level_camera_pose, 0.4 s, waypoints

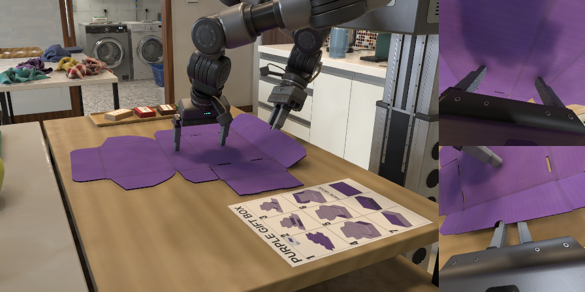R 137 329 1046, -42 85 -32, -34 18 92, 22. L -47 334 969, -13 93 36, -94 0 -33, 105. Base. Camera 351, 0 33 94, 100 0 0
R534582511458585468466518592022 L488583492487593536406500467105 B500500500

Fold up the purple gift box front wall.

R527574509464586463466525591000 L489587492489593536406502466105
